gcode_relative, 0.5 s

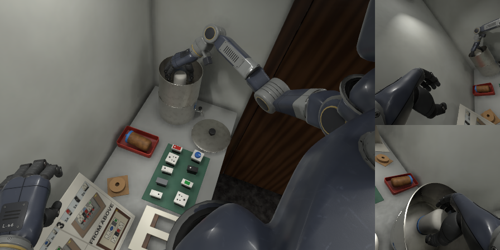R 643 -213 943, 0 0 -100, 61 79 -1, 73, tips 15 2 124, 21 91 126, 4 91 126, -13 91 122, -28 93 108. L 355 342 1184, 44 -25 -86, -74 43 -51, 43, tips 15 -18 124, 21 -76 125, 4 -76 125, -13 -77 122, -27 -79 110. Base. Camera 100 284 1638, 40 -43 -81, -64 -76 9

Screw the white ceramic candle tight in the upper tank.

T1 G91 G1 X0.0 Y0.0 Z0.0 A0.0 B0.0 C0.0 S61.8
T1 M100 (thumb) -0.5 6.4 0.1
T1 M100 (index) -0.1 -6.0 0.0
T1 M100 (middle) 0.0 -7.5 0.0
T1 M100 (ring) 0.0 -7.3 0.1
T1 M100 (little) 0.1 -9.2 1.1
